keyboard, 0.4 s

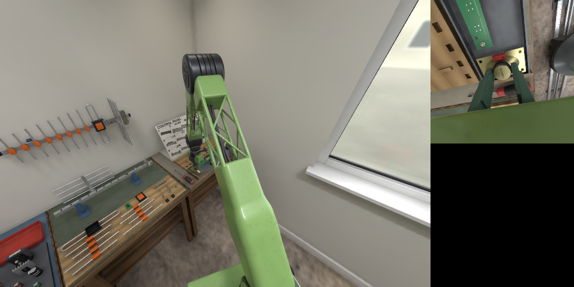R -132 726 753, 0 100 0, 76 0 -65, 34. Base. Camera 760, 0 56 83, 100 0 0

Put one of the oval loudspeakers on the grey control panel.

> f3 x34
